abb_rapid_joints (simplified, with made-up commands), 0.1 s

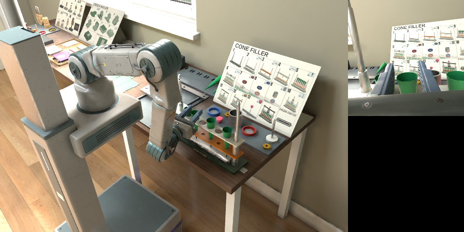R joints 90 68 0 127 -96 -97 -14, 282 -299 162, 99 6 15, 7 -100 -1, 39. Torso joints 539. Base. Camera -469 -913 832, 59 57 -58, 66 -75 -7
MoveAbsJ [90.1,67.8,0.4,127.1,-95.6,-96.9,-14.5], v10, fine, tool0;
g_MoveTo 38.9;
Set_torso [539.4];
Set_base [0.0,0.0,0.0];

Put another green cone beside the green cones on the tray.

MoveAbsJ [90.5,66.3,-0.1,128.0,-96.2,-97.2,-14.0], v60, fine, tool0;
Set_base [0.0,-0.1,0.0];
